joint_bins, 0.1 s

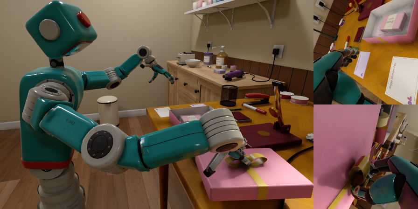R joints 75 50 -28 51 89 -74 -114, 499 -325 89, 71 -16 -69, 14 99 -9, 12, tips 10 19 82, 16 41 83, 4 41 83, -6 26 39, -14 26 36. L joints 81 47 -33 82 73 -92 -8, 447 220 141, 1 0 -100, -86 50 -1, 63, tips 10 23 71, 13 -85 72, 3 -85 73, -9 -86 70, -20 -81 57. Torso joints 194. Camera 224 -643 354, 21 92 -33, 97 -23 -2

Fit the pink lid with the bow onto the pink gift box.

137 127 127 128 125 122 134 0 128 128 128 128 128 128 128 128 128 128 128 128 128 128 128 128 128 128 128 128 128 128 255 128 128 128 128 128 128 128 128 128 128 128 128 128 128 128 128
